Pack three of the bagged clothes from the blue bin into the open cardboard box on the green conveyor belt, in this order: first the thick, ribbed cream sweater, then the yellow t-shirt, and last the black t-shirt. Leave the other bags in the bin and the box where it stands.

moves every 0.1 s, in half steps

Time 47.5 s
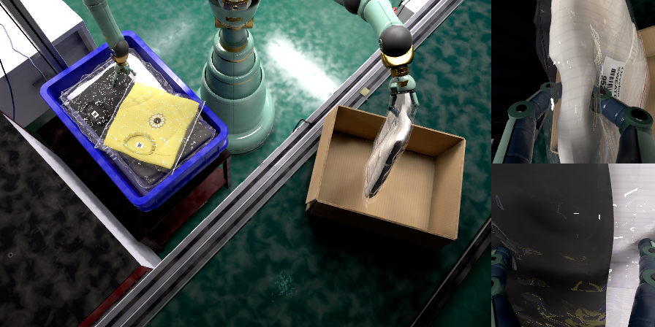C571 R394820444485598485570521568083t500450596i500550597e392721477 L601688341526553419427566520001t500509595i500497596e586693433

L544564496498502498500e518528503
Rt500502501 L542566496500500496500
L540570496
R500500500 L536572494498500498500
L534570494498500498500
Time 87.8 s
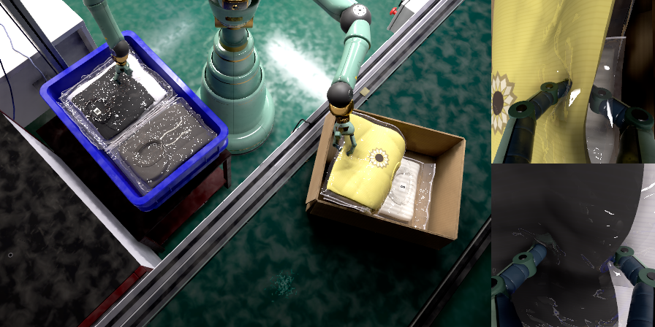C571 R394820444485598485570521568031t500477596i500519596e392721477 L584744339523567430418552523001t500509595i500497596e589713431

Rt500516496i500478493 L541560486507498514500
Rt500515496i500480493 L539560488507498512500
Rt500513496i500481493 L537554490508498510500
Rt500511497i500483494 L534548492506498508500
L528538495504498506500
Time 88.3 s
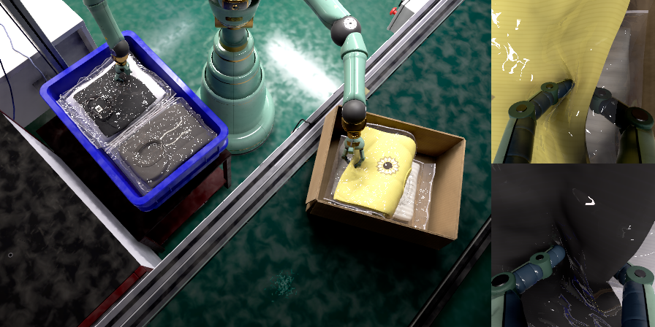C571 R394820444485598485570521568008t500490594i500509594e392721477 L594759336517574435413542525001t500509595i500497596e584720427

Rt500509498i500485494 L520530499504500504500
Rt500509497i500484493 L510516500502500502500
Ri500484493 L504504502
Rt500509496i500483492
hold
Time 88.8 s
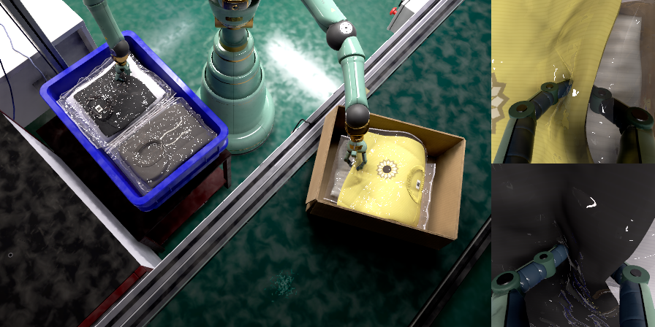C571 R394820444485598485570521568005t500491594i500507594e392721477 L596762335517575436412541525001t500509595i500497596e581723426

Rt500509496
hold
hold
Rt500509496
hold
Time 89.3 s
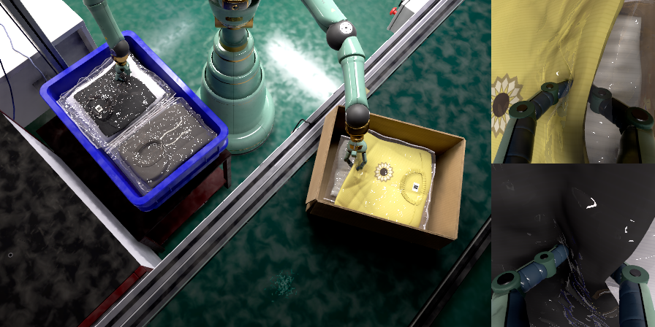C571 R394820444485598485570521568004t500492594i500507595e392721477 L596762335516575436412541525001t500509595i500497596e581722426

hold
Ri500483492
hold
Rt500509496
Ri500483491
Rt500510496
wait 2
Ri500482490 Lt500489495
Lt500498499i500507495
Lt500516503i500484502
Rt500510495 Lt500527502i500467501
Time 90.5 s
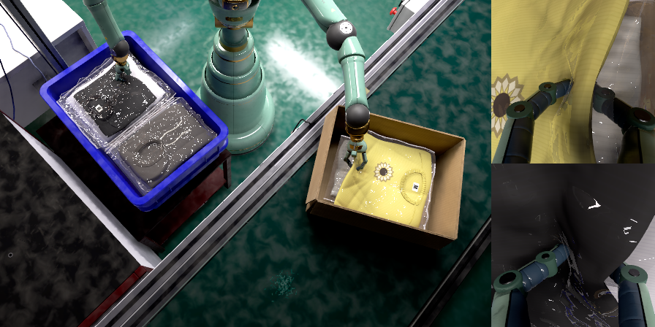C571 R394820444485598485570521568004t500492594i500507595e392721477 L596762335516575436412541525010t500514596i500494596e581722426

Lt500526500i500465500
Lt500521497i500473497
Lt500513497i500489498
Lt500507497i500498499
hold
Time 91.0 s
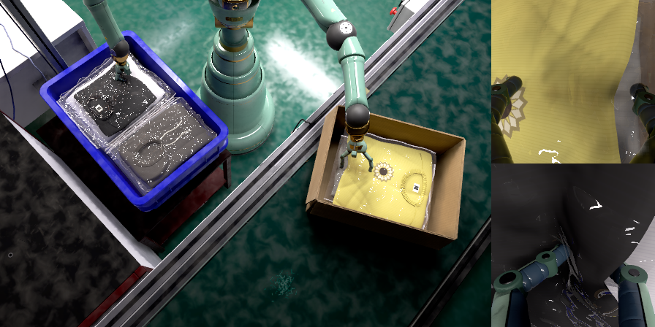C571 R394820444485598485570521568003t500493594i500507595e392721477 L596762335516575436412541525074t500546594i500460596e581722426

Lt500499500
L498496504t500497501
R498490502 L497480512t500496501
R498480502498500502500 L497462520t500495501
R500472502 L495444532t500495501
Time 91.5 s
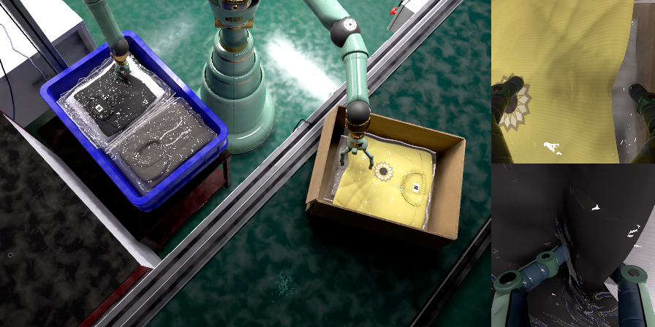C571 R394818445484598485570522568002t500493594i500507595e392719479 L595758337516575436412541525071t500543595i500461596e585720428

R500464502498500502500 L492430538502502502500t500495502e542462534
R502458502498500504500 L492420538502504504500e536458534
R504456502498500504500 L494414538502504504500t500499501
R504456504498500502500i500483491 L496410534502506504500
R504458504496500502500 L499410528502508504500
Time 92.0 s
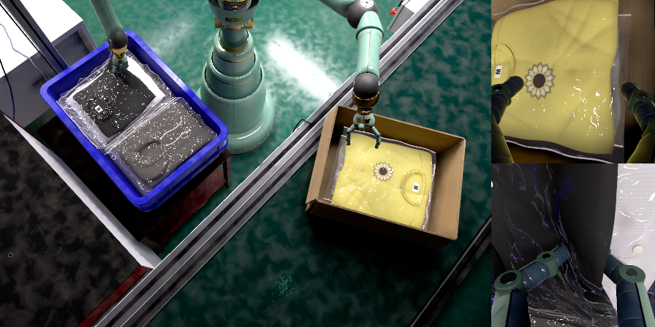C571 R394807445482597483570525567001t500493594i500505595e392714488 L594737346512576436412538528066t500539597i500461596e594711437

R504464504t500510495 L499416528504508504500
R504466504498500502500t500511495 L497424528504506504500
R504472506 L497432524502506504500
R504478504498500502500 L499444520502506504500
R502486502 L501466512
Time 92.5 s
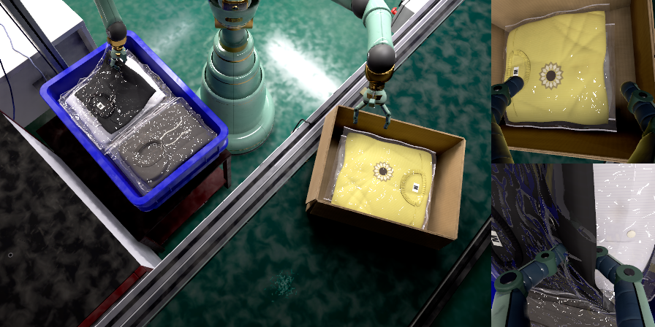C571 R395799446480596481569527567001t500491596i500503594e393710493 L593718353505578438413534535066t500539597i500461596e596704440

R500494502t500513494i500485492
hold
hold
Rt500513493i500484491
hold
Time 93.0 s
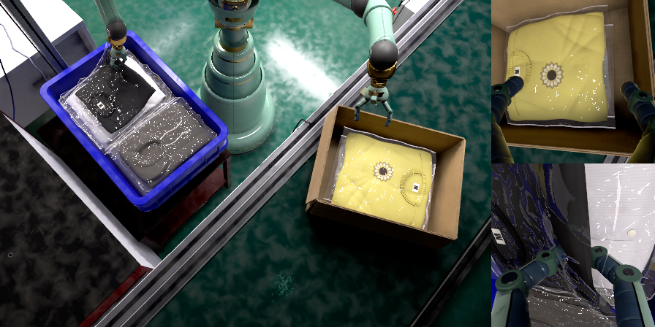C571 R395799446480596481569528567001t500491596i500503594e393709494 L593716353505578438413534535066t500539597i500461596e595703439

hold
Rt500514493
hold
hold
hold
hold
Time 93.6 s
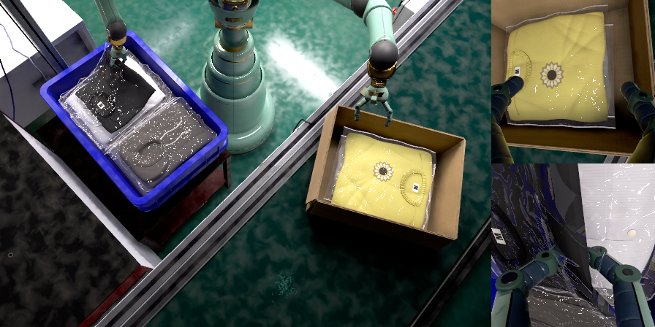C571 R395799446480596481569528567001t500491596i500503594e393709494 L593716353505578438413534535066t500539597i500461596e595703439

R498476490 L485494511500506500500t500504500i500495500
R497454476500498502500 L469486521498512500500t500511500i500489500e509492512
R495436468498498502500e505492516 L459482528498516502500
R496424462498498502500 L452482532498520502500
R500414458498496502500 L450480534498522502500
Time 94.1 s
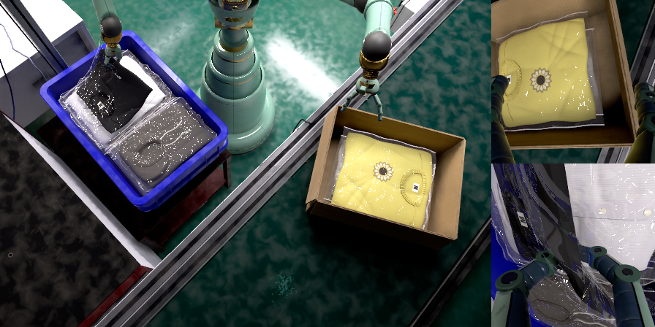C571 R394786438479596480568529567001t500491596i500503594e394707497 L584713358497577437417534545083t500549597i500450596e598703443

R504408456498494502500 L446480534498522502500
R508408458496494502500 L446480534498522500500
R508410458496492502500 L444480535498524500500
R512412459498492502500e495510488 L444480535498524502500e504490508
R520414459498492502500i500484490e491516482 L444480533500524502500
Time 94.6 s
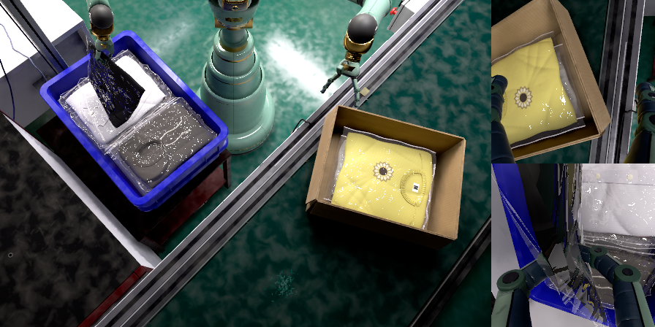C571 R395764428479595476563532571000t500492596i500503595e394705497 L570709366484576437427534560083t500550597i500450596e600702446

R528414461496490500500i500483490 L444484531498522502500
R536418464494488500500 L444488531498522502500
R546420464494486498500 L444488531498524502500
R552422462494486496500 L443488529498524502500
R556426463492484494500 L441490529498524502500
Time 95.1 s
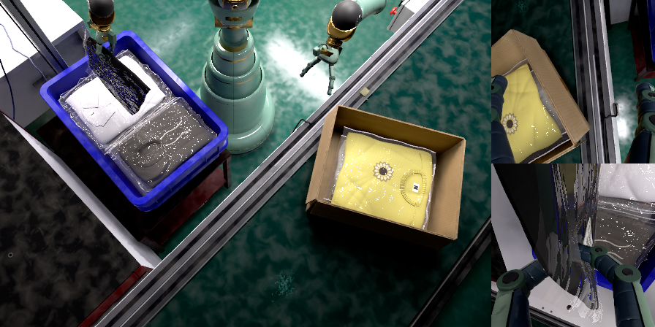C571 R406740415484594470555534576001t500492596i500504595e392708487 L553704375469575441443535574083t500550597i500450596e600701446

R562432465492484494500 L440494531498524500500
R572442465492482494500 L442496533498524500500
R580450466492480492500 L442496533498522502500
R584456468492480490500 L444498531498522502500
R588460468493480488500 L445498529498524502500
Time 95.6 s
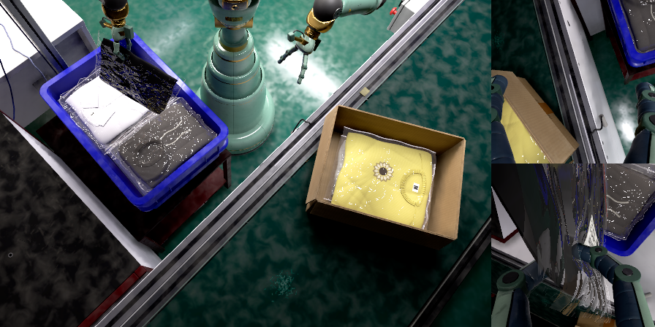C571 R426725405497592462543536583001t500492596i500504595e393712467 L536704383456573448460536584083t500550597i500450596e598700443

R590466468491478488500t500514493 L443498529498524502500
R589470470491476488500 L443500529500524502500
R591474474493476488500 L445500527498522502500e483490483
R591480476493474486500e533500433 L447502526498522502500
R591488478493474486500i500482489e535498442 L451500524498520502500
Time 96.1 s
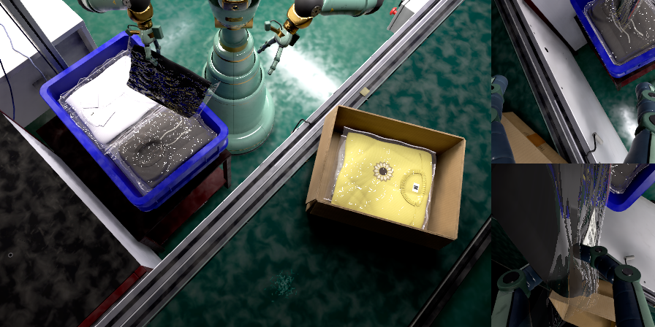C571 R451718397517588457529538588001t500492596i500504595e401713447 L521704390445572458479537591083t500550597i500450596e593699439

R587492478493476488500 L453498524498518500500
R575496479495480488500 L459498520498516500500
R563498485494484490500 L467500516500514502500
R549496490494488492500 L471500515500512502500
R536496494496490494500 L475500513500510500500
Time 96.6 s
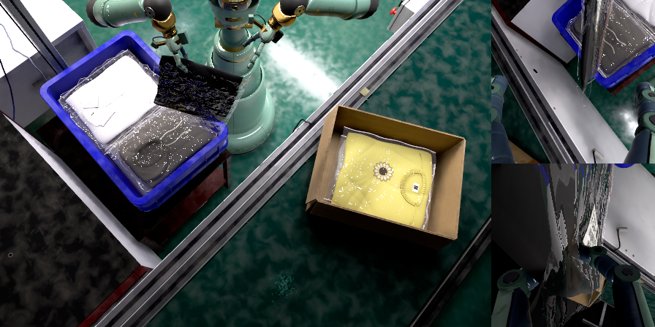C571 R471717391533584457517540590001t500492596i500503595e409714436 L510704394439571466492537592083t500550597i500450596e589698434

R520496497 L486500509
hold
Ri500483490
hold
L500498502
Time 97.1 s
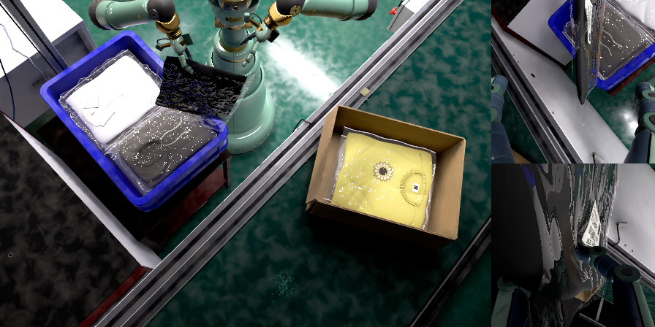C571 R473717390536583457515540590000t500492596i500503595e410714434 L508704395438571467494537593083t500550597i500450596e588698433

hold
hold
hold
R500498504
hold
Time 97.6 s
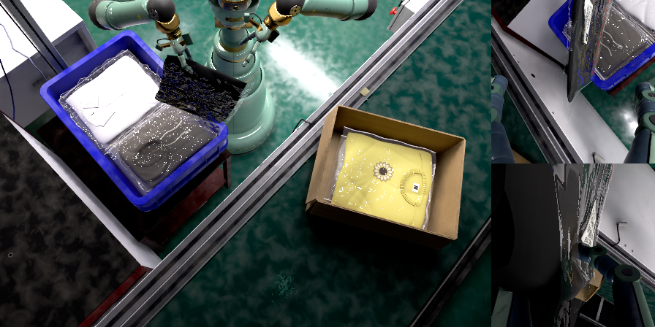C571 R473717390536583457515540590000t500492596i500503595e410714434 L508704395438571467494537593083t500550597i500450596e588698433

R500498504
hold
hold
hold
hold
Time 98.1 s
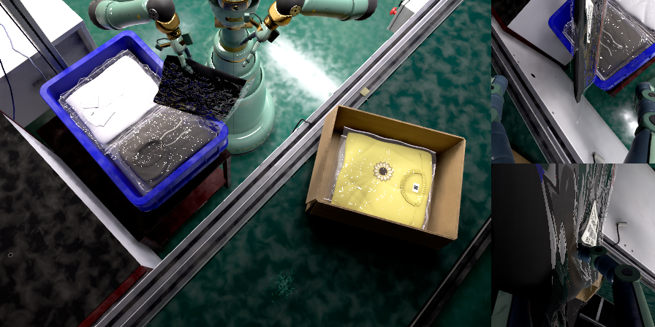C571 R473717391536583457515540590000t500492596i500503595e410714434 L508704395438571467494537593083t500550597i500450596e588698433

hold
hold
hold
hold
hold
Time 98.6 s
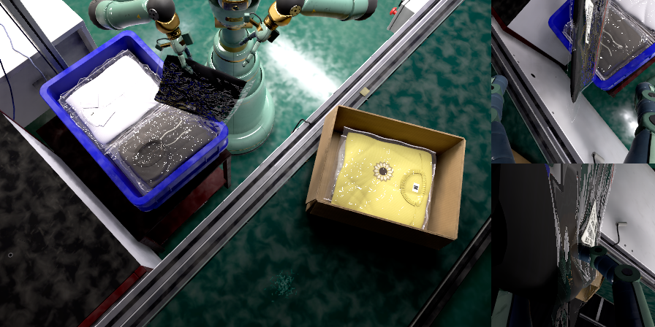C571 R473717391536583457515540590000t500492596i500503595e410714434 L508704395438571467494537593083t500550597i500450596e588698433

hold
hold
hold
hold
hold
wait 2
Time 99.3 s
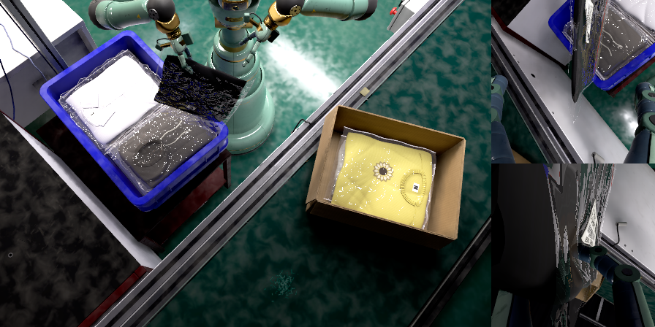C571 R473717391536583457515540590000t500492596i500503595e410714434 L508704395438571467494537593083t500550597i500450596e588698433

hold
L484512497498506504500t500496500i500504501
L464526492498514508500t500494502i500509503
L450536490500516510500t500498500i500504500
L445540487500516510500t500497501i500506502
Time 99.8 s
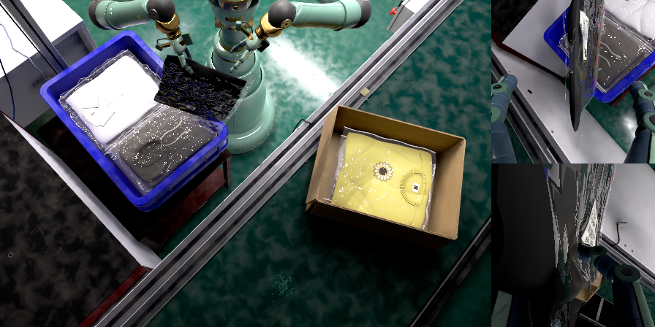C571 R473717391535583457515540590000t500492596i500503595e410714434 L500710393431567473501538593078t500545597i500456598e585701429

L444542489500514506500t500491502i500514502
L448542490500508504500t500499500i500502500
L454538490500504504500t500495501i500509501
L462532492t500505497i500491497
L470526493
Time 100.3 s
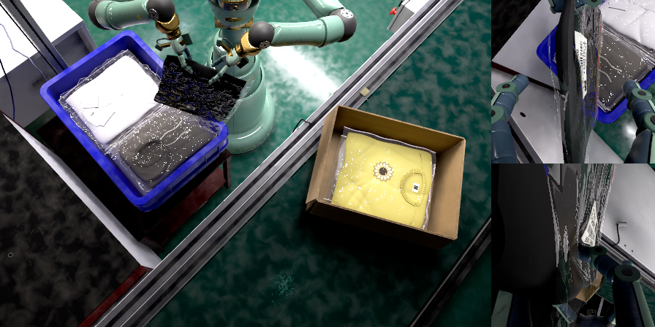C571 R473717391536583457515540590000t500492596i500503595e410714434 L487721390428565477505538592070t500542598i500461599e576707423

L478520495t500505498
L488510497e488498493
hold
hold
hold
L502500504
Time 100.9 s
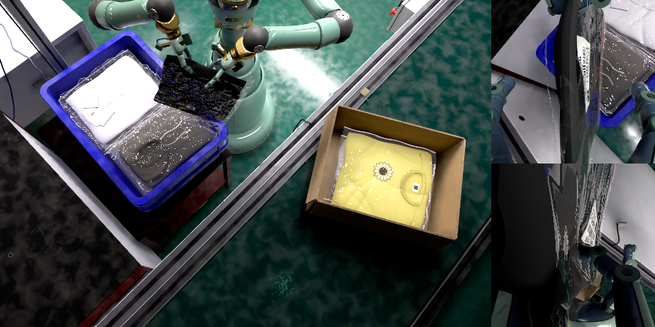C571 R473717391536583457515540590000t500492596i500503595e410714434 L484723389428565477505538592079t500546596i500455597e573707421

hold
Lt500494500i500506500
hold
Lt500495500i500505500
Lt500498500i500505500
Lt500498500i500505500
Lt500498500i500505500
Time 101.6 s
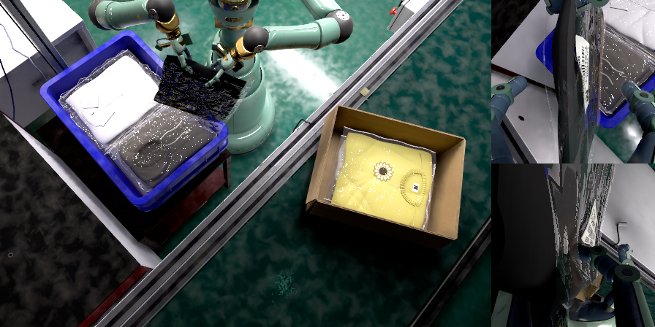C571 R473717391536583457515540590000t500492596i500503595e410714434 L484723389428565477505538592062t500538596i500465597e573708421

Lt500497500i500505500
Lt500497500i500505500
Lt500497500i500505500
Lt500497500i500505500
Lt500497500i500505500
Lt500497500i500505500
Lt500499500i500505500
Lt500502500i500505500
Li500505500
Li500505500
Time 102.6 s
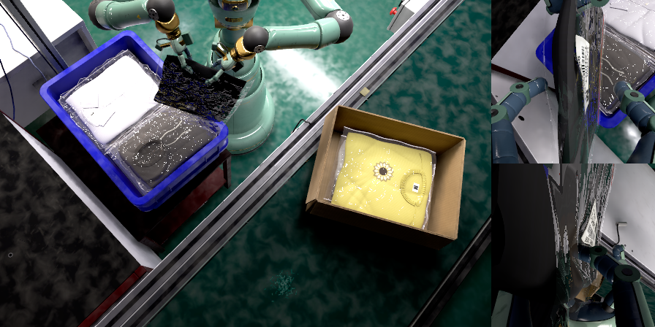C571 R473717391536583457515540590000t500492596i500503595e410714434 L484723389428565477505538592044t500534596i500479597e573708421

Li500505500
Li500505500
Li500505500
Li500505500
Li500505500
Li500505500
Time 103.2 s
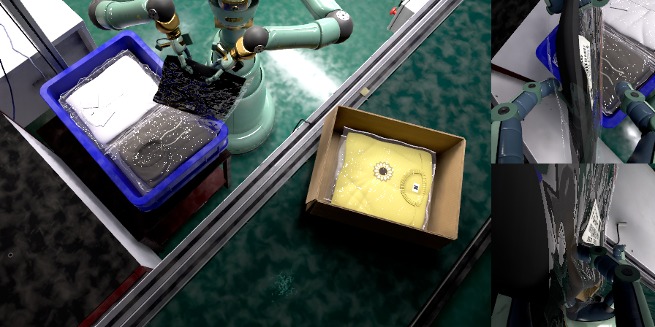C571 R473717391536583457515540590000t500492596i500503595e410714434 L484723389428565477505538592038t500534596i500486597e573708421

Li500505500
Li500505500
Li500505500
Li500505500
Li500505500
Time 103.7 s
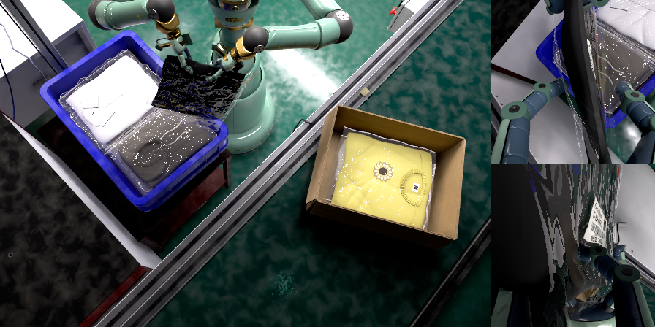C571 R473717391536583457515540590001t500492596i500503595e410714434 L484723389428565477505538592031t500534596i500492597e573708421

Li500506500
Li500506500
Li500506500
Li500506499
Lt500492500i500508496
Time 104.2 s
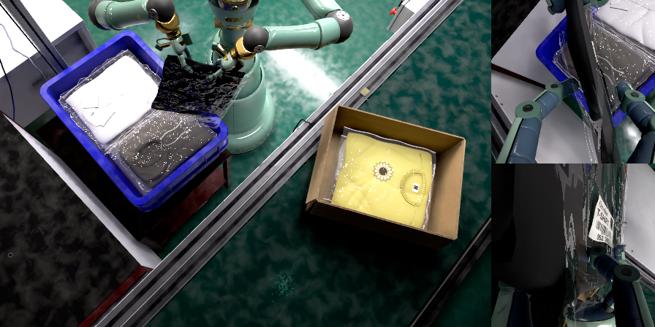C571 R473717391536583457515540590000t500493596i500503595e410714434 L484723389428565477505538592025t500534596i500499598e573708421

Lt500485499i500515491
Rt500514492i500482489 Lt500480497i500519486
Lt500484497i500517488
Lt500487496i500514490
Lt500488497i500512492
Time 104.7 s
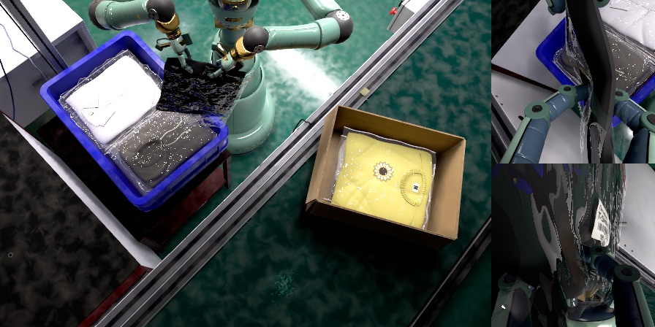C571 R473717391536583457515540590000t500493596i500504595e410714434 L484723389428565477505538592001t500521596i500509592e573708421

hold
Lt500488497i500513490
hold
Li500514489
Lt500488496
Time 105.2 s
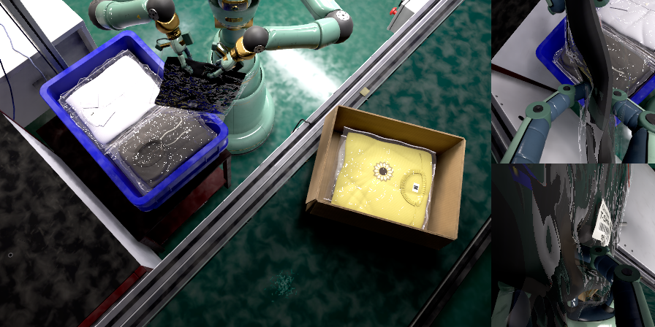C571 R473717391536583457515540590000t500493596i500503595e410714434 L484723389428565477505538592001t500520596i500508594e573708421

hold
hold
hold
hold
hold
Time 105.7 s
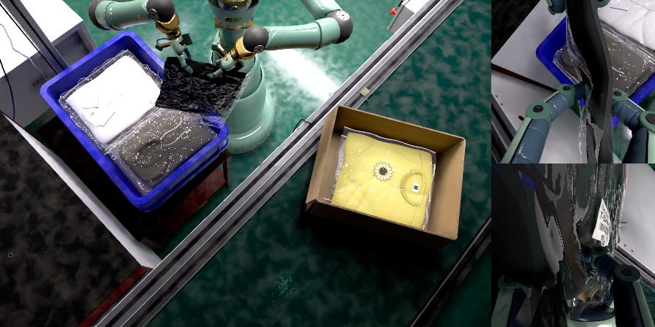C571 R473717391536583457515540590000t500493596i500504595e410714434 L484723389428565477505538592002t500520596i500508594e573708421

hold
Rt500507497i500489495
Rt500485505i500514506 Li500515488
Rt500464503i500539504
Rt500461498i500544499
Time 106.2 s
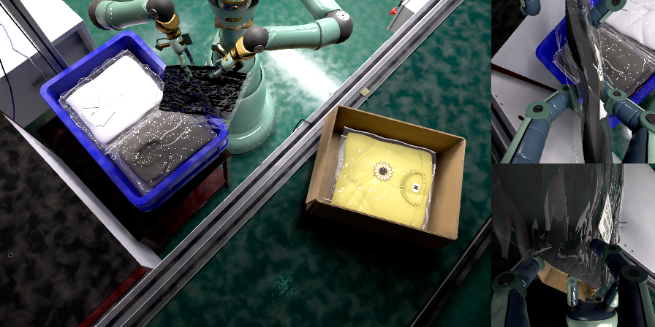C571 R473717391536583457515540590045t500469601i500526602e410714434 L484723389428565477505538592001t500519595i500507594e573708421

Rt500472495i500534495
Rt500488496i500516495
hold
hold
hold
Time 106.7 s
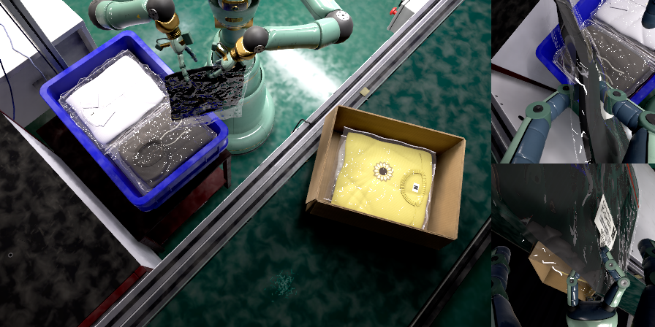C571 R473717391536583457515540590083t500450596i500549596e410714434 L484723389428565477505538592001t500519595i500507594e573708421

hold
hold
hold
R496492506
R487480511
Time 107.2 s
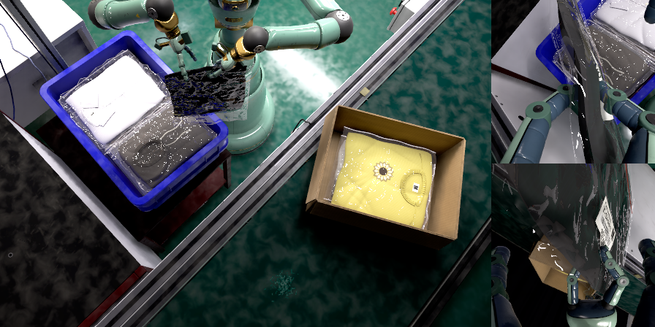C571 R472716391536583457515540590083t500450596i500549596e410714434 L484723389428565477505538592001t500519595i500507594e573708421

R479462523
R470446533
R475456527
R489482514
R500496504
